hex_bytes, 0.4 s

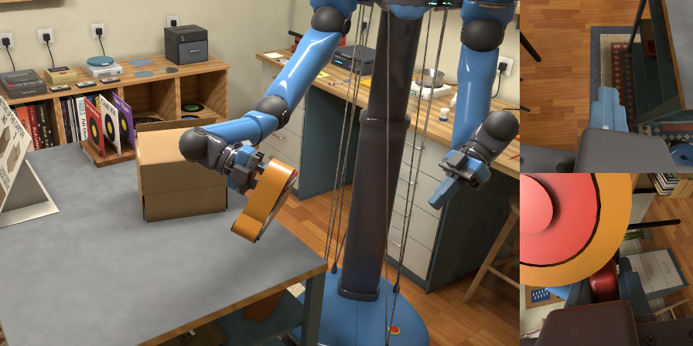R 72 580 1000, 89 29 -34, -33 94 -6, 26. L 414 608 1009, -63 68 -38, -42 11 90, 0. Base. Camera 931, 2 48 88, 100 -3 0

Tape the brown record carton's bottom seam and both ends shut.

8047FC7FE8108017F6FEB800800800800800800FFE63965279C
